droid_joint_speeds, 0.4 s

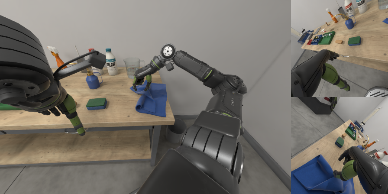R joints -19 88 40 107 118 -73 -34, 397 -371 95, 11 9 -99, 63 77 14, 23, tips 15 21 124, 15 74 125, 6 44 74, -10 40 66, -21 39 60. L joints 128 10 -87 110 -88 93 -80, 357 -55 165, 0 0 -100, -100 0 0, 96, tips 15 12 123, 21 -106 124, 4 -106 125, -13 -107 122, -28 -104 102. Torso joints 314. Head -47 39. Camera 79 -66 394, 53 -57 -63, -73 -68 0

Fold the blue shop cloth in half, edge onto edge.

[-0.15, -0.32, 0.28, 0.48, -0.11, -0.40, 0.04, 0.97, 0.001, 0.022, -0.005, 0.002, -0.027, -0.004, -0.001, 0.001, -0.005, 0.000, 0.001, -0.002, -0.002, 0.002, -0.004, 0.00, 0.00, 0.00, 0.00, 0.00, 0.00, 0.00, 0.00, 0.000, 0.000, 0.000, 0.000, 0.000, 0.000, 0.000, 0.000, 0.000, 0.000, 0.000, 0.000, 0.000, 0.000, 0.000, 0.002, 0.00, 0.00]
